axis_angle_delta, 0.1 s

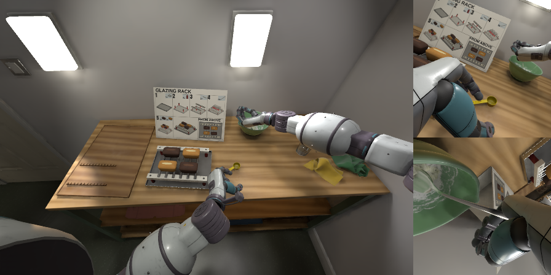R 861 -63 183, 87 49 7, -36 73 -59, 0, tips 23 55 151, 35 63 154, 11 63 153. L 445 -44 124, 49 -59 -64, -77 -63 0, 30, tips 21 -23 153, 22 -93 154, 9 -54 93. Base. Camera 108 14 727, 67 12 -73, 17 -99 0

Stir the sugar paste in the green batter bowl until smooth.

right position: -1.6 1.4 -1.2; rotation: -0.50 -0.44 0.75 10.7; thumb: 0.3 2.7 -1.4; index: -0.5 -1.5 -0.7; middle: -0.4 -1.2 -0.7
left position: 0.0 0.0 -0.1; rotation: 0.05 0.99 -0.14 0.1; gripper: 3.0; thumb: 0.0 0.0 0.0; index: 0.0 0.1 0.0; middle: 0.0 0.0 -0.1
base: 0.0 0.0 0.0
